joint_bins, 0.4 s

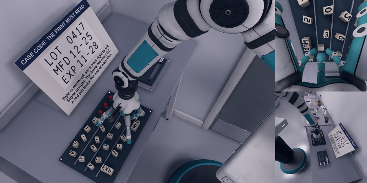R joints -21 50 103 10 28 47, 534 210 40, -3 8 -100, 82 -57 -7, 92, tips 0 -119 127, 112 -36 129, 13 18 147, 13 -17 94, -21 -7 146. Torso joints 855. Base. Camera 194 454 849, 41 -37 -83, -66 -75 0

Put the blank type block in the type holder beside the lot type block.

128 132 126 129 126 127 149 128 128 128 128 128 128 128 128 128 128 128 128 128 128 128 128 128 128 128
